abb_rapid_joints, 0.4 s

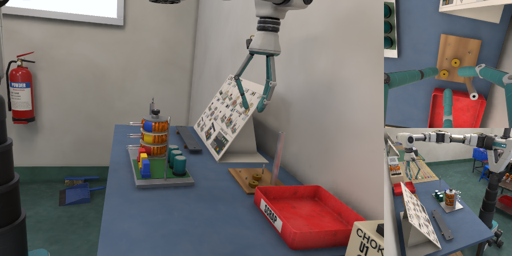R joints 95 44 -92 53 -88 93 -133, 670 -362 226, -1 1 -100, 78 -62 -1, 34, tips 0 -23 200, 20 12 199, -21 12 199. Torso joints 411. Base. Camera 97 -971 373, 50 82 -27, 86 -50 9
MoveAbsJ [95.0,43.9,-91.7,52.5,-88.0,93.2,-132.7], vmax, fine, tool0;
g_MoveTo 34.0;
Set_thumb [0.0,-23.2,199.8];
Set_index [19.9,12.1,199.2];
Set_middle [-20.5,11.8,199.5];
Set_torso [411.2];
Set_base [0.0,0.0,0.0];

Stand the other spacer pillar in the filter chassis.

MoveAbsJ [92.3,38.1,-91.9,30.9,-89.0,90.4,-142.5], vmax, fine, tool0;
g_MoveTo 34.2;
Set_thumb [0.0,-23.1,199.8];
Set_index [19.5,12.2,199.3];
Set_middle [-20.5,11.7,199.5];
